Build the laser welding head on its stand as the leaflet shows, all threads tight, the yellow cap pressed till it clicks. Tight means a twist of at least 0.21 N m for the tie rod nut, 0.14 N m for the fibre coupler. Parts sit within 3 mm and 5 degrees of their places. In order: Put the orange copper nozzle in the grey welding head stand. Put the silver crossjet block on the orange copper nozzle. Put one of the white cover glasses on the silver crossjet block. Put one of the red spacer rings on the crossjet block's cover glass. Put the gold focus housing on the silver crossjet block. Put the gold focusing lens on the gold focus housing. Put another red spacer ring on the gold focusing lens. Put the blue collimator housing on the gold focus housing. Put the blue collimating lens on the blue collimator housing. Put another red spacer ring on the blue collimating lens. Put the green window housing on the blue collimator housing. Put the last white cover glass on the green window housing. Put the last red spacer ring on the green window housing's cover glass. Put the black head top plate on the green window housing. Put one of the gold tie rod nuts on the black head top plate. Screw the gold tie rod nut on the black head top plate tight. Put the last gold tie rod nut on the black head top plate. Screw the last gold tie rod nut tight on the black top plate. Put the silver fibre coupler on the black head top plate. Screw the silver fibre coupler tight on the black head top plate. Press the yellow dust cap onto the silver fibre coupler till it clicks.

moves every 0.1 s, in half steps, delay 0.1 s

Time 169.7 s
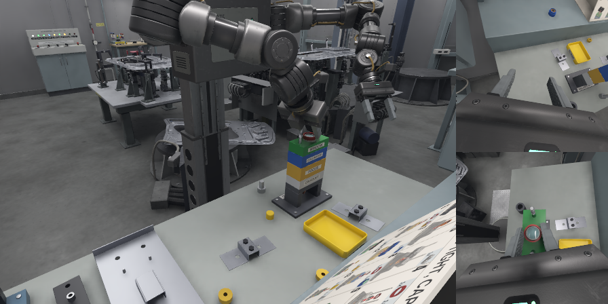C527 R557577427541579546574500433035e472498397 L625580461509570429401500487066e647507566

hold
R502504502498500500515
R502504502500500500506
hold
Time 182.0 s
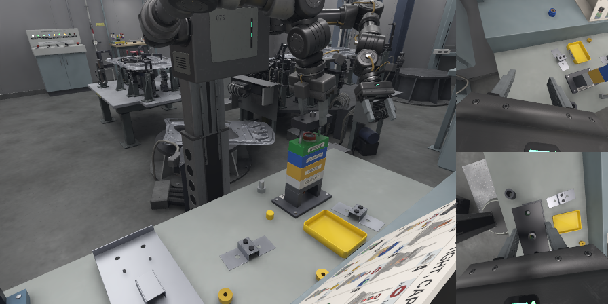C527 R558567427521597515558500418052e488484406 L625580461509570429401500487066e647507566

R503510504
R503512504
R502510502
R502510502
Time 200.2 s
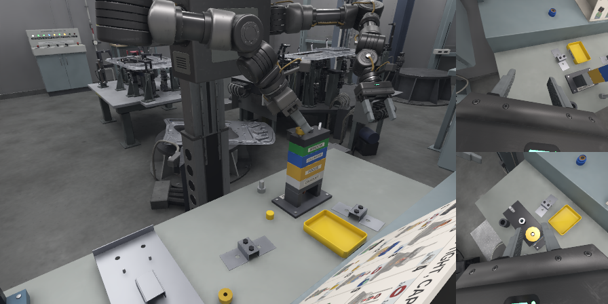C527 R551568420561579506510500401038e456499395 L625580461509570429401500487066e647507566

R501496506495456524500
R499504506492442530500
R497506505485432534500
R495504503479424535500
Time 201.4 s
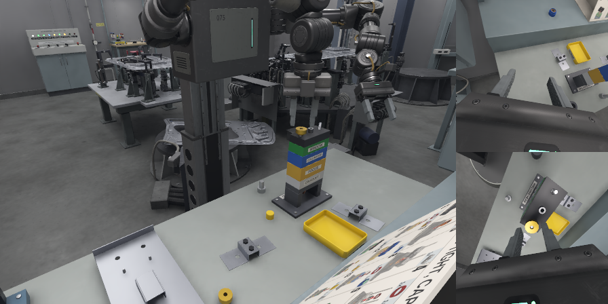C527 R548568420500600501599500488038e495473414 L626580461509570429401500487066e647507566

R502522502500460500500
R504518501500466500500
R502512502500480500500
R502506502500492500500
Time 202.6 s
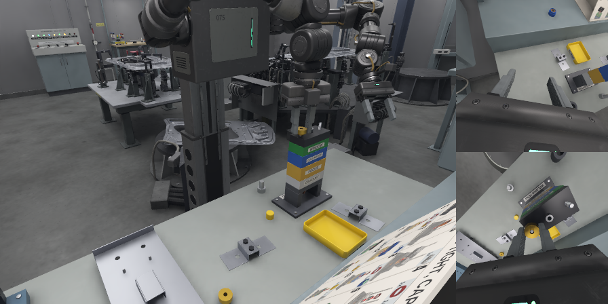C527 R548572420500600500598500520028e497474415 L625580461509570429401500487066e647507566

R502504500498594500500
R502506500500618500500
R502506500500622500500
R502506500500624500500
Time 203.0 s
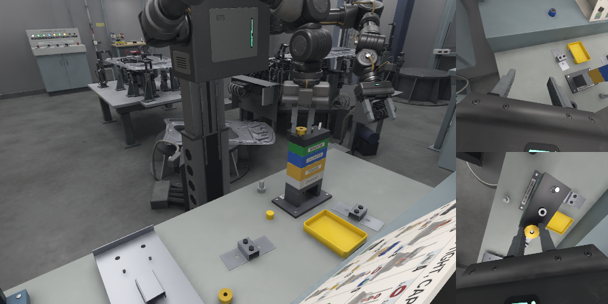C527 R548572420500600500594500466027e496477413 L625580461509570429401500487066e647507566

R504506499500624500500
R504504499500624500500e473520479
R504504499500624500500e474502485
R504504499500624500500
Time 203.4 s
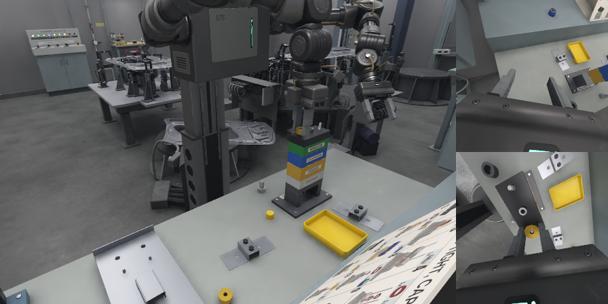C527 R548572420500600500532500405027e496482411 L625580461509570429401500487066e647507566

R504504499500624500500e474502485
R504504499500622500500e477498488
R504504499500624500500
R504504499500624500500e477502486
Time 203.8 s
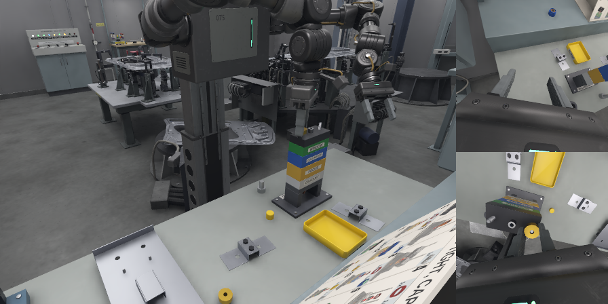C527 R548573420500600500446500416027e496481411 L625580461509570429401500487066e647507566

R502504500500624500500
R502504500500622500500e477498488
R502504500500624500500e477498488
R502504500500624500500e477500486
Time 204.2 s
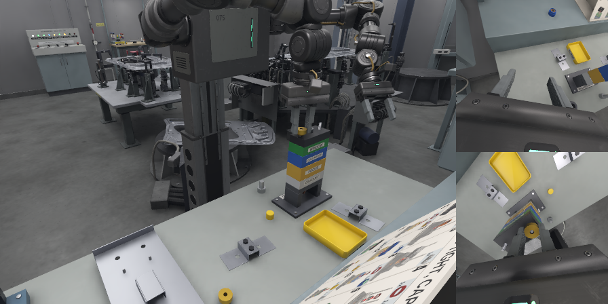C527 R548573420500600500401500490027e495482410 L625580461509570429401500487066e647507566

R502504500500622500500e477502486
R502502500500624500500
R502502500500624500500e475500487
R502502500500622500500
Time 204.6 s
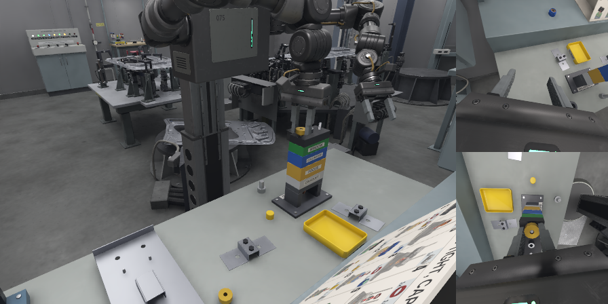C527 R548573420500600500431500572027e495482410 L626580461509570429401500487066e647507566

R502502500500622500500e475496487
R502500500500622500500e475496487
R502500502500618500500
R502500502500588500500
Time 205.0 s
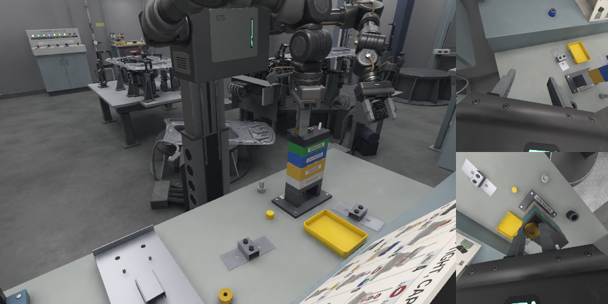C527 R548573420500600500512500599027e496482411 L626580461509570429401500487066e647507566

R502500502500550500500
R502500502500522500500
hold
hold
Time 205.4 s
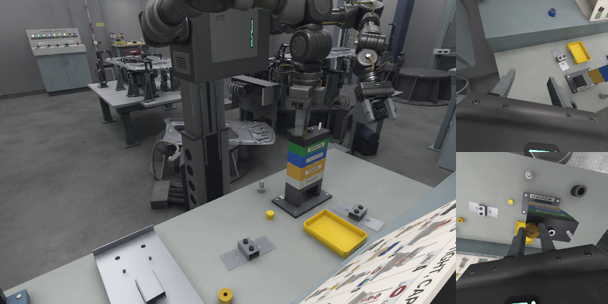C527 R548573420500600500554500584027e495484410 L625580461509570429401500487066e647507566

hold
R502500502500500500515 L502504502
R502500502500500500511
hold
hold
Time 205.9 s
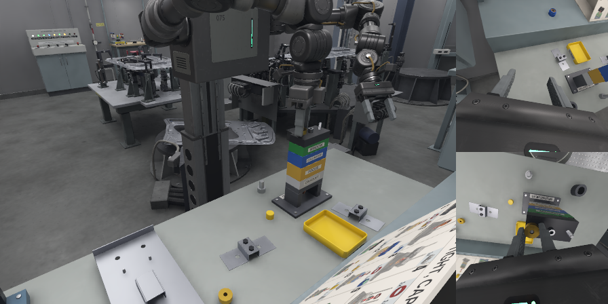C527 R548573420500600500554500584035e495484410 L626580461509570429401500487066e647507566

R502498502500474500500e475492489
R502494502500430500500
R500492502500398500500e474472495
R502494502500386500500e477472497
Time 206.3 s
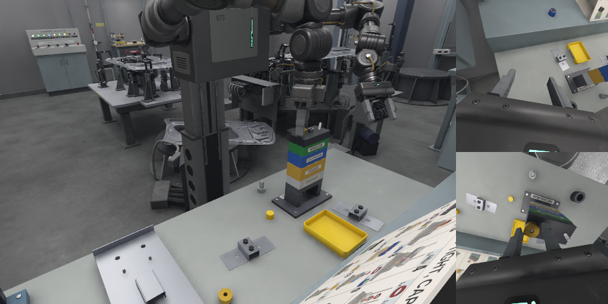C527 R548572420500600500534500594038e495482410 L626580461509570429401500487066e647507566

R502498502498384500500
R502500500498384500500
R502502500500384502500e479476498
R502500500500384502500
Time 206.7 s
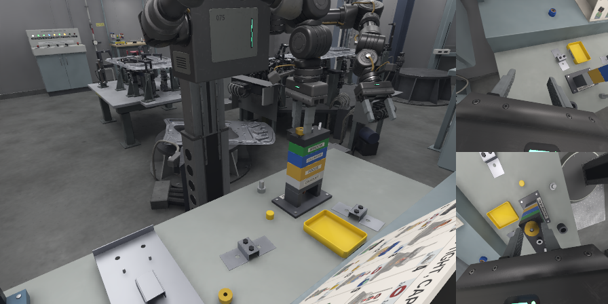C527 R548571420500600500443500582038e496476413 L626580461509570429401500487066e647507566

R502500502500384500500
R503500504500384500500
R502502502500384500500e482476500
R504502501500384500500
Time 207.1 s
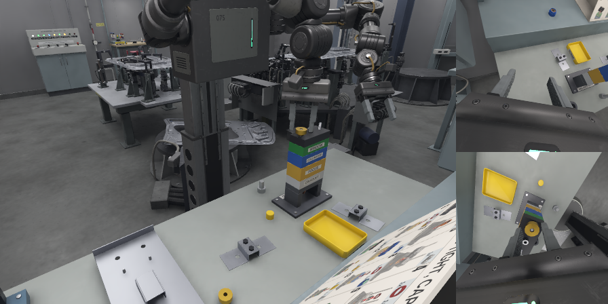C527 R548571420500600500403500523038e497473415 L626580461509570429401500487066e647507566

R504502499500384500500e478490492
R502502500500386500500
R502502500500384500500e474502483
R500500502500384500500
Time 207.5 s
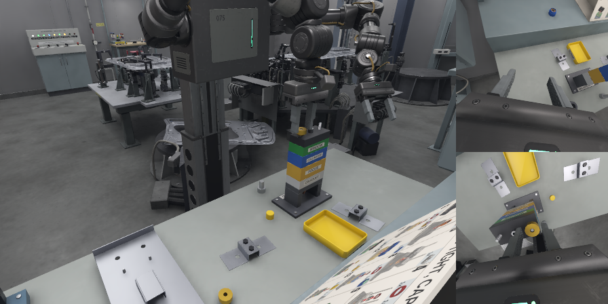C527 R548571420500600500418500442038e498470417 L626580461509570429401500487066e647507566

R500502502500384500500e474500483
R502500502500384500500
R502502502500386500500e476502483
R504502501500384500500e476504483
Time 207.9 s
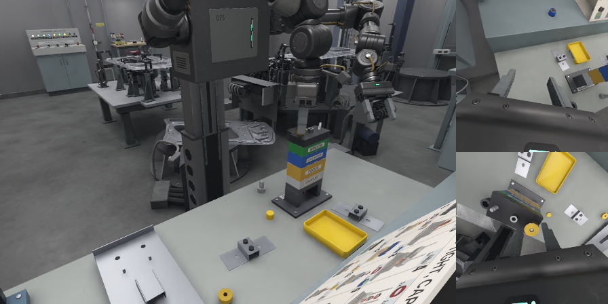C527 R548571420500600500489500401038e498469417 L625580461509570429401500487066e647507566

R502502502500384500500e474506481
R502502500500384500500
R502502500500384500500e477496488
R502504502500382500500e478504484
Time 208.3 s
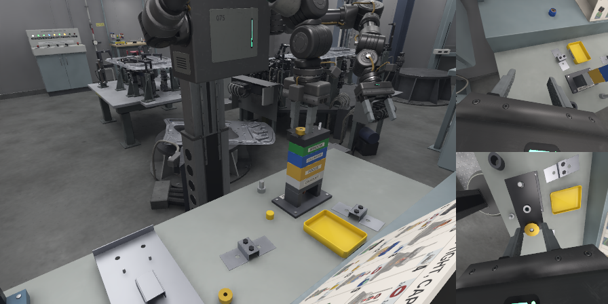C527 R548571420500600500567500426038e497469417 L626580461509570429401500487066e647507566

R504508501500384500500
R504512501500384500500
R502510502500410500478
R500506502500454500500
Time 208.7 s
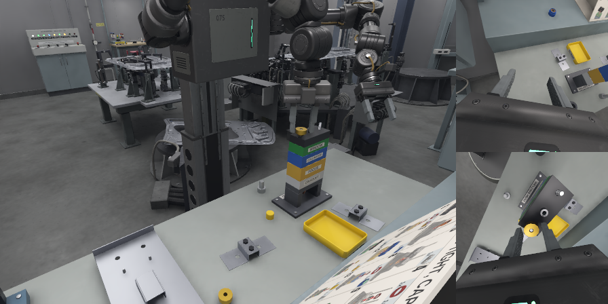C527 R549572420500600500600500501038e498469418 L625580461509570429401500487066e647507566

hold
hold
hold
hold
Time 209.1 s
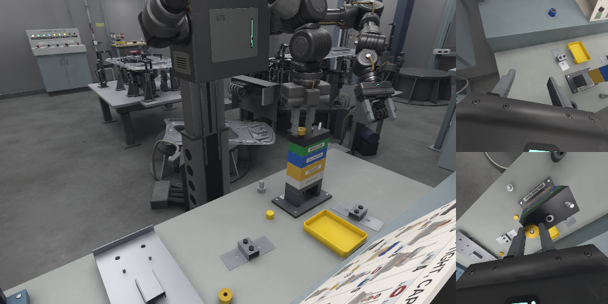C527 R548573420500600500598500521028e499468419 L626580461509570429401500487066e647507566

R502500502500526500500
R502502502500574500500
R502502502500610500500
R502502502500622500500
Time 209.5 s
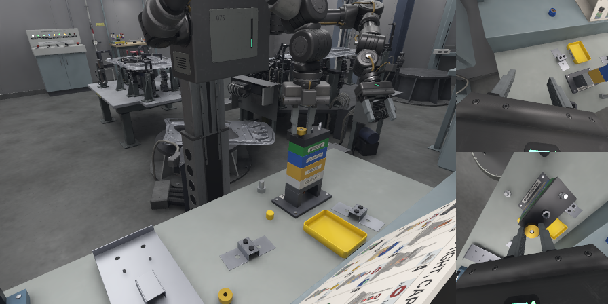C527 R548573420500600500599500486027e498470417 L626580461509570429401500487066e647507566

R502502502500622500500
R504502501500622500500
R504502501500624500500e472520475
R504502501500624500500
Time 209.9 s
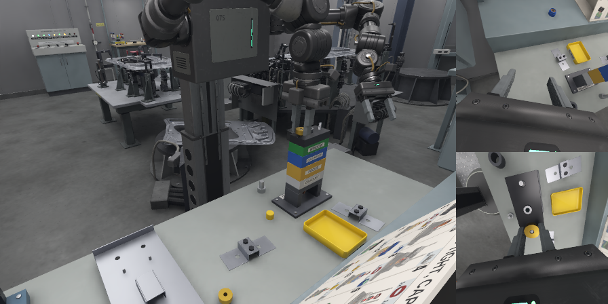C527 R548573420500600500542500409027e497476413 L625580461509570429401500487066e647507566

R504502501500622500500
R504502501500622500500
R504502499500624500500
R504502499500626500500e471516477
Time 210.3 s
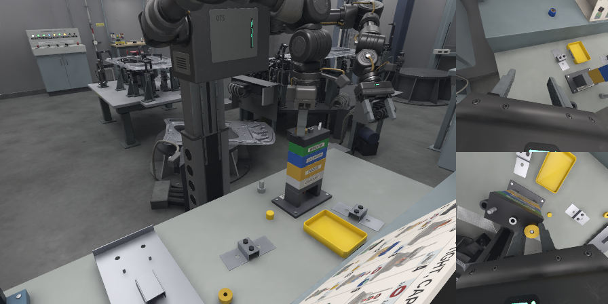C527 R548573420500600500466500406027e496480412 L625580461509570429401500487066e647507566

R504500499500624500500e474500485
R504502499500622500500
R504502499500624500500e474504485
R504502499500624500500e475498487
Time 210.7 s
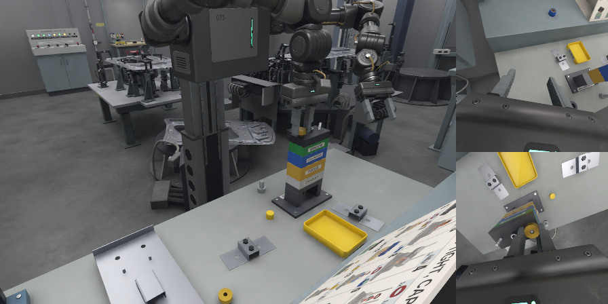C527 R548573420500600500405500468027e496482410 L626580461509570429401500487066e647507566

R502502500500624500500e475498487
R502502500500624500500e472498485
R502502498500624500500
R502500498500624500500e475498487
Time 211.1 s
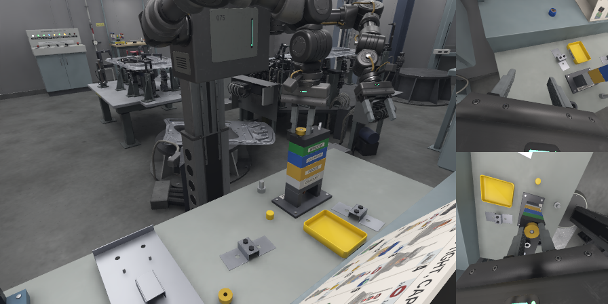C527 R548573420500600500416500555027e496482411 L626580461509570429401500487066e647507566

R502500498500622500500
R502502498498622500500e477496488
R502502498498624500500e477496488
R502502498500624500500
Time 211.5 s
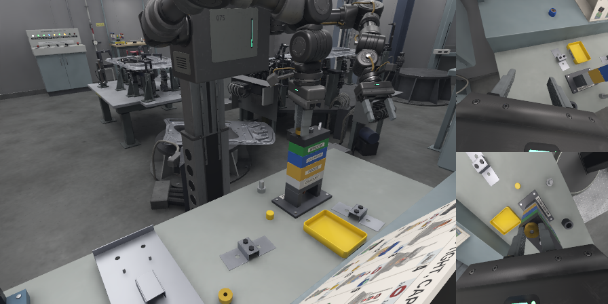C527 R548573420500600500490500600027e496482410 L626580461509570429401500487066e647507566

R502502500500604500500
R502500500500568500500e474504485
R502500500500534500500
hold
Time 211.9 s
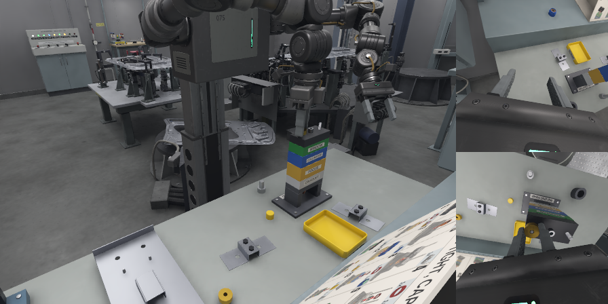C527 R548573420500600500551500586027e495484410 L625580461509570429401500487066e647507566

hold
hold
R502500500500500500515
R502500500500500500511
hold
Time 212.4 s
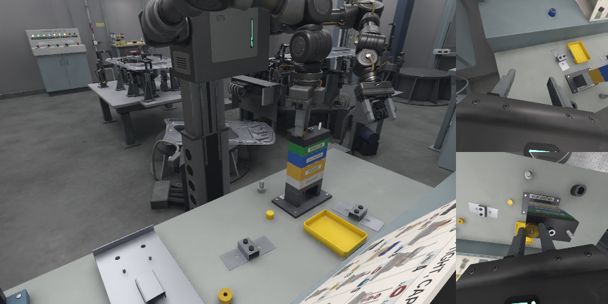C527 R548573420500600500554500584031e495484410 L626580461509570429401500487066e647507566

hold
R502502502498492500500
R502498502498454500500e478484492
R502494502500410500500
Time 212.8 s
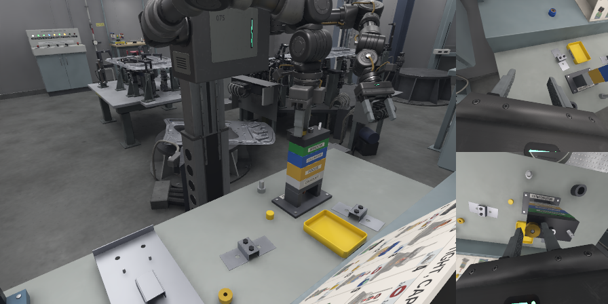C527 R548573420500600500553500585038e495483410 L625580461509570429401500487066e647507566

R502492502500388502500
R503496504500384502500e479474498
R504498501500384500500
R502500502500384500500
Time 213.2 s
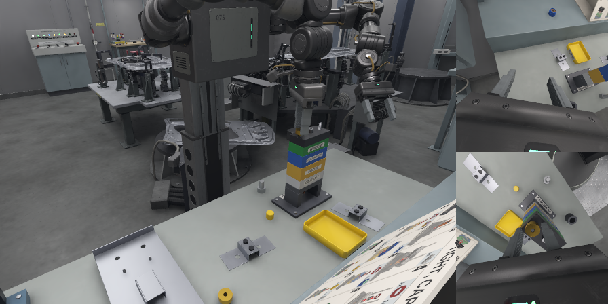C527 R548571420500600500483500599038e496478412 L625580461509570429401500487066e647507566

R502500502500384500500e479476498
R502502502500382500500
R502502502500384500500
R500502502500386500500e482476500
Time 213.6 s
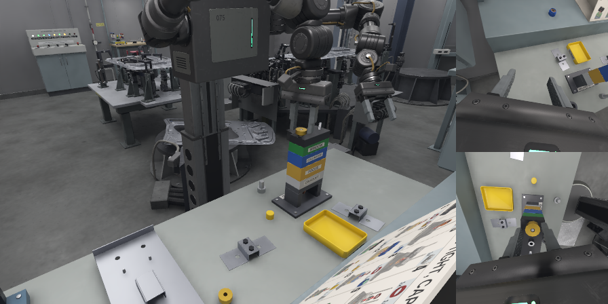C527 R549571420500600500414500552038e497473415 L626580461509570429401500487066e647507566

R502500500500384500500e481480498
R502500500498384500500e478494490
R502502502498382500500
R502502502500384500500e476500485
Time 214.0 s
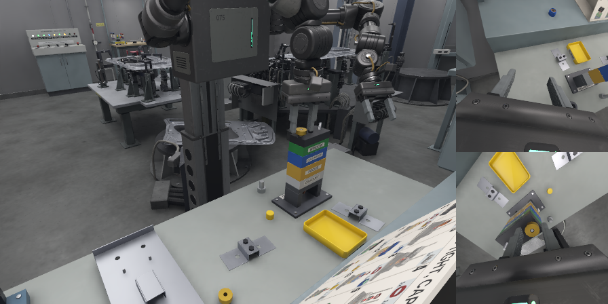C527 R548571420500600500404500471038e498470417 L626580461509570429401500487066e647507566

R502500502500384500500
R502502500500384500500e474504481
R502502502500384500500
R502502502500384500500e474506481
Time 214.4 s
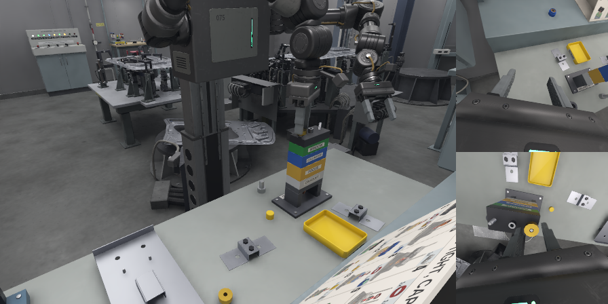C527 R548571420500600500468500405038e498470417 L626580461509570429401500487066e647507566

R502500502500384500500
R502502500500384500500e476502485
R502502500500382500500
R502502502500384500500e476504483
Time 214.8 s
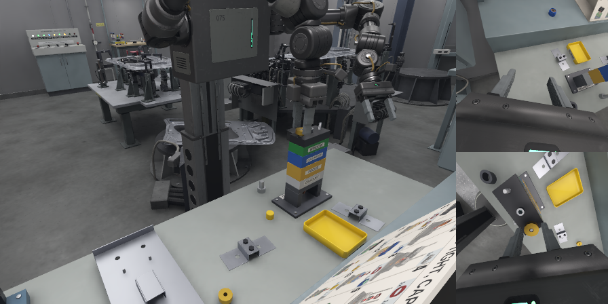C527 R548571420500600500541500409038e497470417 L626580461509570429401500487066e647507566

R502502502500384500500
R502506502500384500500e477508480
R502508500498382500500
R502512500498392500478
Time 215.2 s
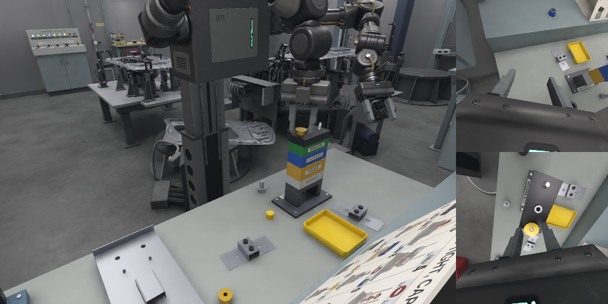C527 R548571420500600500595500470038e497470417 L626580461509570429401500487066e647507566

R502508502500430500500
hold
R500502502500496502500
R500502502500508502500
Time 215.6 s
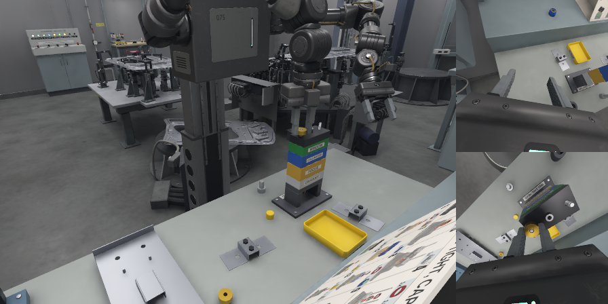C527 R548573420501600500598500522028e498469418 L626580461509570429401500487066e647507566

R500502502500550500500
R503502504500596500500
R503502504500618500500
R503502504500624500500
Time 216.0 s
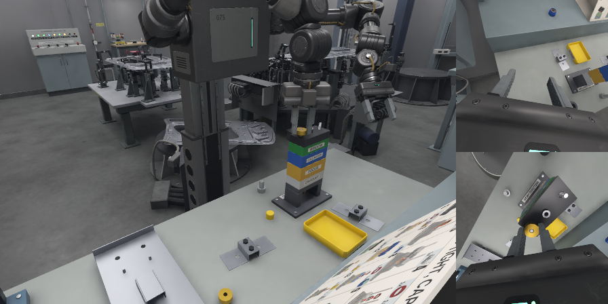C527 R548573420500600500599500487027e498471416 L626580461509570429401500487066e647507566

R505502503500624500500
R505502503500624500500
R507502503500626500500
R506502501500624498500
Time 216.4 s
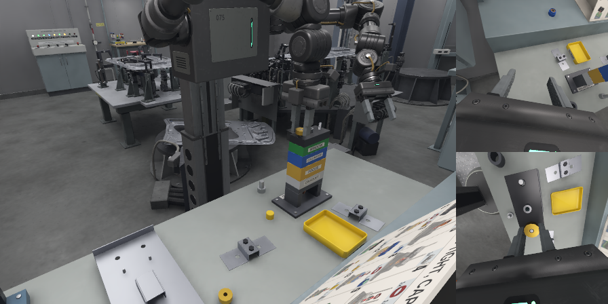C527 R548573420500600500552500415027e497476413 L625580461509570429401500487066e647507566

R506502501500622498500e470522476
R508502498500624498500
R508502498500624498500e474512481
R507502496500624498500e474502485
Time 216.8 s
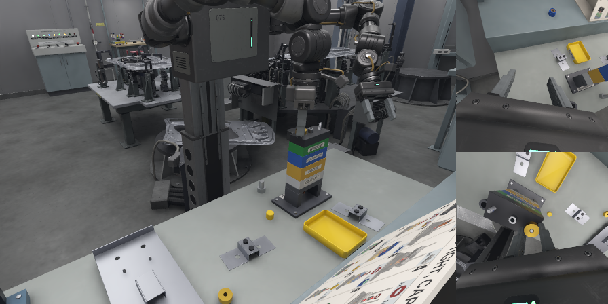C527 R548573420500600500456500410027e496482411 L625580461509570429401500487066e647507566

R505502497500624498500e474504485
R505502495500626500500e475500487
R505502495498626500500
R505502495498624500500e474502485
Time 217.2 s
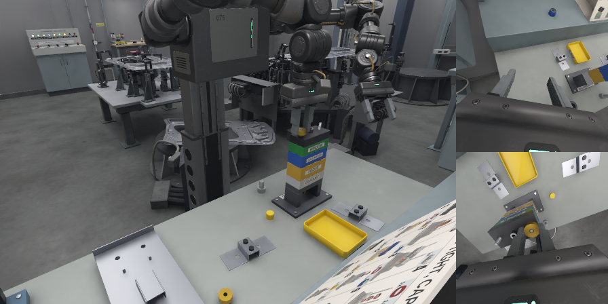C527 R548573421500600501402500479027e496482410 L626580462509570429401500487066e647507566

R503502495498624500500e475496487
R503502495498624500500e474500485
R501502496498626500500e475498487
R501502496498624500500
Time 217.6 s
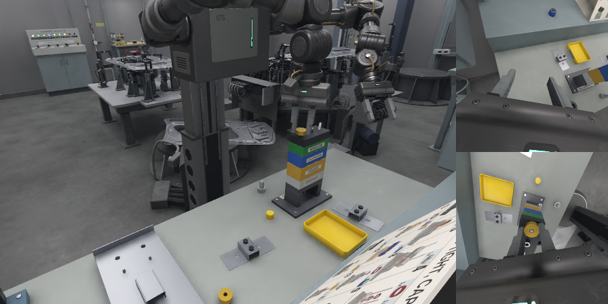C527 R549573421500600500416500554027e496482410 L626580461509570429401500487066e647507566

R499502496498626500500e475498487
R500502498498624500500e475498487
R500502498500624500500e477496488
R500502500500618500500e477500486
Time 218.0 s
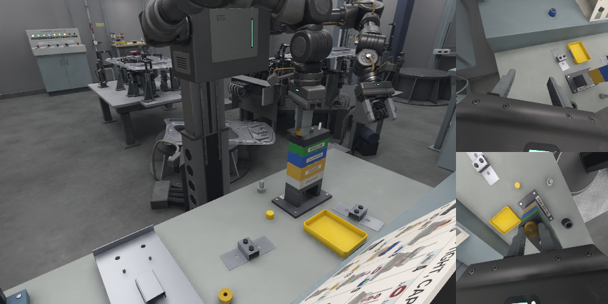C527 R549573420500600500490500600027e496482410 L626580461509570429401500487066e647507566

R500502500500586500500
R500502502500550500500
R500502502500524500500
hold
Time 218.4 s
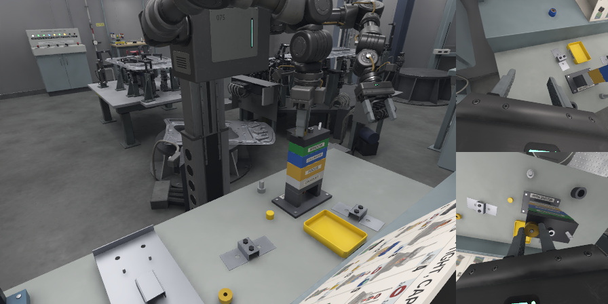C527 R549573420500600500551500586027e496483410 L626580461509570429401500487066e647507566

hold
R500502502500500500515
R500502502500500500511
R500502502
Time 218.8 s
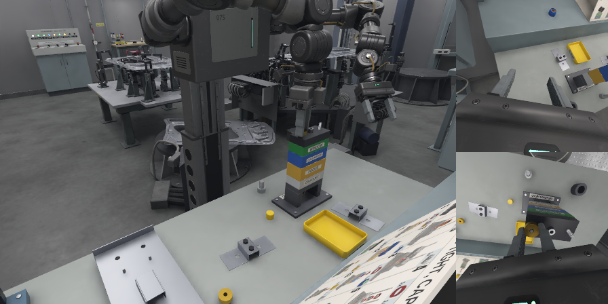C527 R549573420500600500555500584029e496483410 L626580461509570429401500487066e647507566

hold
R502502502500492500500
R504498501500452502500
R504492501500410502500e479476496
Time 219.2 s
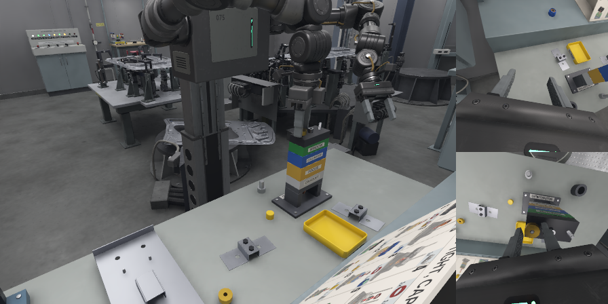C527 R548573420500600500553500585038e495483410 L625580461509570429401500487066e647507566

R502492502500390500500e477468499
R503494504500384500500
R502498502500382500500
R502500502500384500500
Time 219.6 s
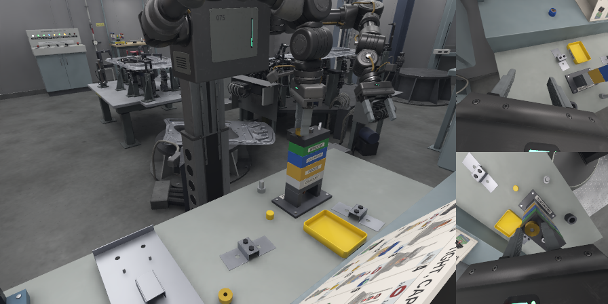C527 R549571420500600500472500596038e496477413 L625580461509570429401500487066e647507566

R502502500500384500500e479476498
R502502502500384500500
R502500502500384500500
R502502502500384500500e482474502
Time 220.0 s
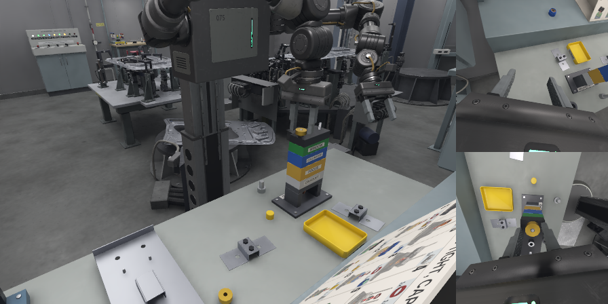C527 R549571420500600500415500552038e497473415 L626580461509570429401500487066e647507566

R502502500500384500500e481482498
R502500500498384500500e477494488
R502500500500386500500
R502502500500386500500e474500483
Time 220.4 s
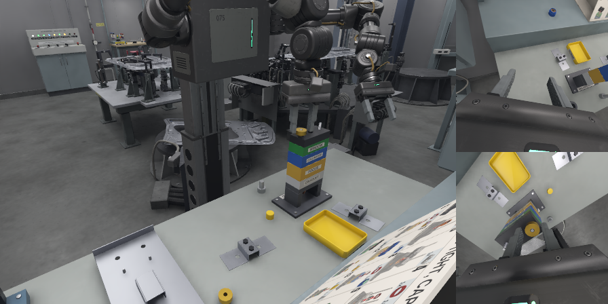C527 R548571420500600500405500470038e498470417 L626580461509570429401500487066e647507566

R502502502500384500500e474504481
R502502502500382500500e474504481
R502502500500384500500e474500485
R502502502500384500500e474500485
